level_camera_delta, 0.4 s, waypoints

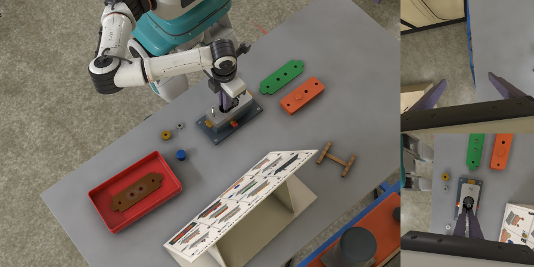R -14 1535 840, 0 100 0, 62 0 -78, 9. L 511 1503 1215, 0 100 0, -76 0 -65, 128. Base. Camera 2562, -5 90 43, 100 6 0

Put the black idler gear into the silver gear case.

R500504500500500500491 L500500500 B500500500
